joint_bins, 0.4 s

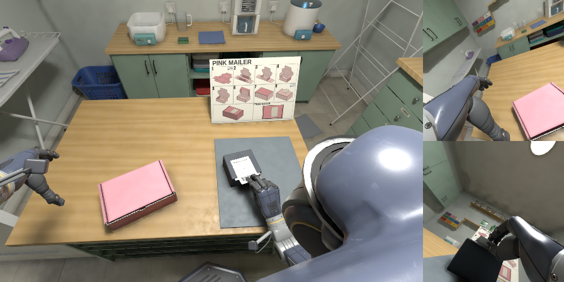R joints -12 -38 19 70 11 75 6, 297 -332 947, 94 -18 -29, 29 -6 96, 0, tips 15 41 124, 24 52 125, 6 52 125, -10 43 56, -22 41 51. L joints 58 70 -80 121 46 -76 56, 479 155 1167, 12 -15 -98, -99 6 -13, 96, tips 15 16 120, 21 -110 122, 4 -111 123, -12 -111 120, -28 -108 99. Torso joints 738. Base. Head -32 52. Camera 96 -40 1592, 52 -33 -79, -53 -85 0

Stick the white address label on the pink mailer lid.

129 124 128 135 128 124 128 0 128 128 128 128 128 128 128 128 128 128 128 128 128 128 128 128 128 128 128 128 128 128 255 128 128 128 128 128 128 128 128 128 128 128 128 128 128 128 128 128 128 128 128 128
